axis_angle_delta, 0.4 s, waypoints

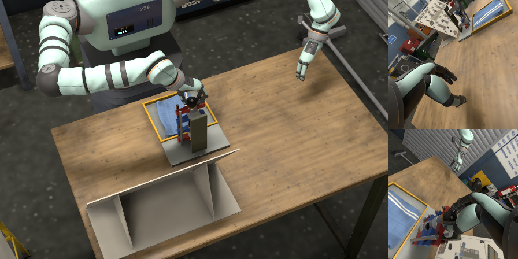R 473 43 199, 0 -1 -100, 19 98 -1, 23, tips 13 21 104, 18 57 105, 3 58 105. L 432 459 103, 0 0 -100, -64 77 0, 40, tips 13 -13 104, 18 -65 105, 3 -66 105. Base. Camera 1533 -395 1549, -56 24 -79, 40 92 -1

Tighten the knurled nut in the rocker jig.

right position: 0.1 0.0 0.1; rotation: 0.00 0.00 -1.00 52.9; gripper: 0.8; thumb: 0.3 2.8 -1.1; index: -0.1 -2.1 -0.8; middle: 0.0 -1.0 -0.4
left position: 0.0 0.1 0.0; rotation: 0.58 -0.81 0.06 0.1; gripper: 4.0; thumb: 0.0 0.1 0.0; index: 0.0 0.0 0.0; middle: 0.0 0.0 0.0
base: 0.0 -0.1 0.0
